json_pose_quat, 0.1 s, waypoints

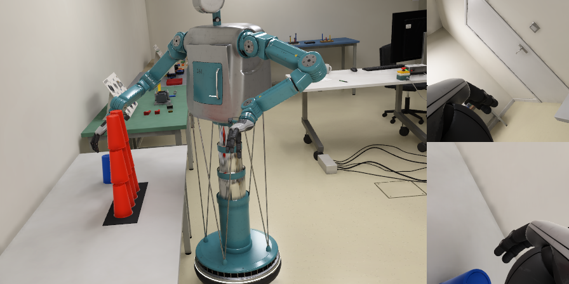R 480 -376 178, -1 0 -100, 98 -18 -1, 72, tips 15 3 124, 21 90 125, 4 91 125. L 401 435 293, 45 21 -87, -78 -37 -50, 96, tips 15 12 123, 21 -106 124, 4 -106 125. Base. Camera 1474 1516 826, -64 -71 -30, -72 69 -7
{"right": {"position": [0.480, -0.376, 0.178], "rotation": [0.001, -0.770, -0.639, 0.003], "gripper": 0.072, "thumb": [0.015, 0.003, 0.124], "index": [0.021, 0.090, 0.125], "middle": [0.004, 0.091, 0.125]}, "left": {"position": [0.401, 0.435, 0.293], "rotation": [0.219, -0.814, 0.519, -0.139], "gripper": 0.096, "thumb": [0.015, 0.012, 0.123], "index": [0.021, -0.106, 0.124], "middle": [0.004, -0.106, 0.125]}, "base": [0.000, 0.000, 0.000]}

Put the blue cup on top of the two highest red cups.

{"right": {"position": [0.480, -0.379, 0.166], "rotation": [-0.004, -0.772, -0.635, 0.001], "gripper": 0.073, "thumb": [0.016, 0.003, 0.124], "index": [0.021, 0.089, 0.125]}, "left": {"position": [0.401, 0.436, 0.293], "rotation": [0.216, -0.814, 0.522, -0.137]}}
